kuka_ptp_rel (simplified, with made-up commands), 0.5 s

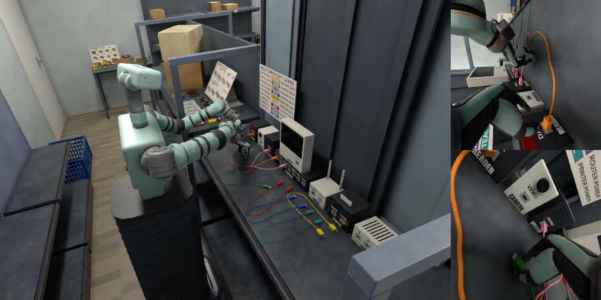R joints 90 -9 -95 42 93 -100 121, 510 96 13, -8 -23 -97, 94 -34 0, 5, tips 13 26 104, 13 49 106, 6 38 53. L joints 35 39 -7 84 97 -81 -68, 584 271 89, 66 0 -75, 0 100 0, 14, tips 14 -20 104, 13 -58 106, 6 -36 62. Torso joints 386. Base. Camera -10 -1087 882, 27 80 -53, 93 -36 -7

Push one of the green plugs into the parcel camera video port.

R: GRIP(8.9)
R: SET_thumb({thumb_x 0.3, thumb_y -8.1, thumb_z 1.4})
R: SET_index({index_x -0.3, index_y 7.4, index_z 1.5})
R: SET_middle({middle_x 0.0, middle_y 0.0, middle_z -1.4})
L: GRIP(14.6)
